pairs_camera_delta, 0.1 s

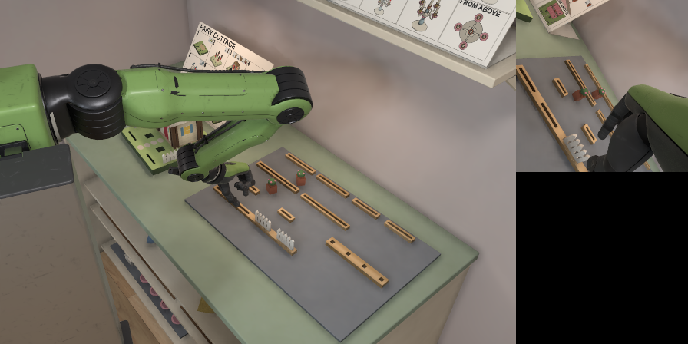R -44 64 1307, 30 78 55, 51 -62 59, 14, tips 15 26 125, 15 67 126, 6 44 74, -10 40 66. Base. Camera 1859, 1 -77 -64

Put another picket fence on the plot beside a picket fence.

position x=+12 y=+3 z=+11 rotation rx=+2.7 ry=+1.8 rz=+4.2 grip=-1 thumb thumb_x=+0 thumb_y=+0 thumb_z=+0 index index_x=+0 index_y=+0 index_z=+0 middle middle_x=+0 middle_y=+0 middle_z=+0 ring ring_x=+0 ring_y=+0 ring_z=+0 | base forward=+0 left=+0 turn_left=+0.0
